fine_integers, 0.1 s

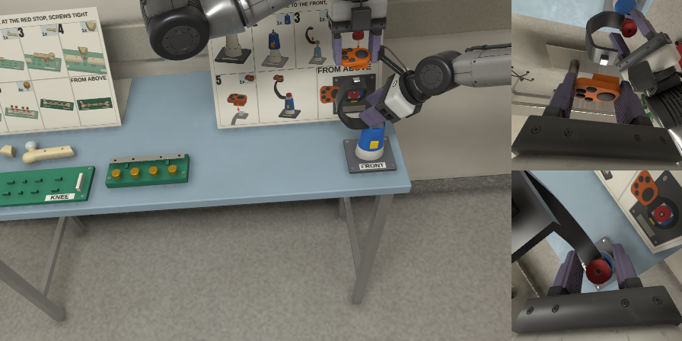R 139 -94 947, 26 58 -77, 91 -42 0, 44. L 135 -42 1099, -34 -1 -94, 3 -100 0, 55. Camera -539 96 1637, 61 7 -79, 1 -100 -8
13864,-9375,94670,-22305,-14315,-8056,4392,13514,-4175,109916,30911,457,-5405,5483

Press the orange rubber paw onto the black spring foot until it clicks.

13812,-9398,94643,-22318,-14303,-8052,4653,13501,-4194,109915,30910,455,-5408,4485
